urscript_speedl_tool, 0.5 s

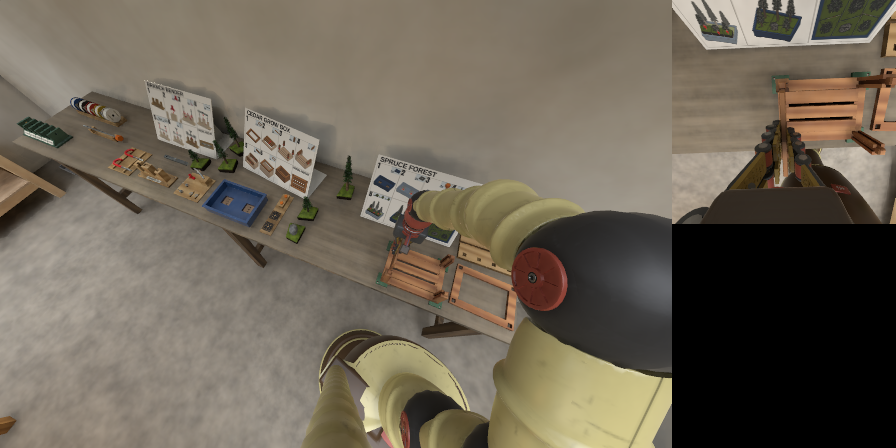R 228 757 313, 0 100 -1, 93 0 -38, 7. Base. Camera 928, 0 88 48, 100 0 0

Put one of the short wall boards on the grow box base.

speedl(in_tool([-0.001, 0.000, 0.011, 0.00, 0.00, 0.00]), a=5)
rq_move(254)
set_base([0.000, 0.000, 0.000])
